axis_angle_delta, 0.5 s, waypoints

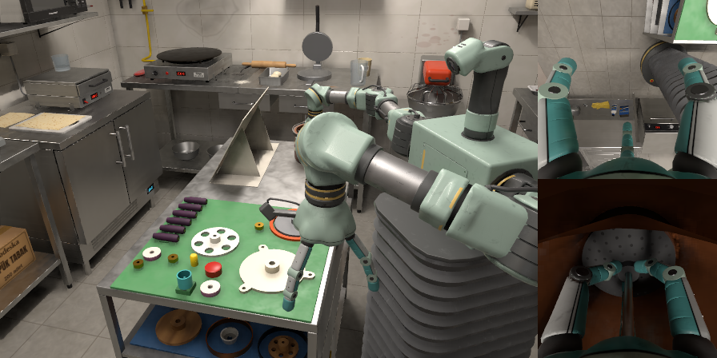R 96 -817 36, 0 -3 -100, -25 97 -3, 23, tips 0 -17 146, 16 10 146, -20 11 147. L 490 234 304, 0 0 -100, 0 -100 0, 142, tips 0 82 147, 71 -41 147, -71 -41 147. Base. Camera 713 754 779, -23 -86 -46, -96 27 -3

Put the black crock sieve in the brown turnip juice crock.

right position: 0.0 0.0 -0.3; rotation: -0.49 -0.87 -0.04 0.1; gripper: 0.9; thumb: -0.1 1.0 -0.4; index: -1.1 -0.5 -0.5; middle: 1.4 -0.9 -0.7
left position: 0.0 0.0 0.0
base: 0.0 0.0 0.0
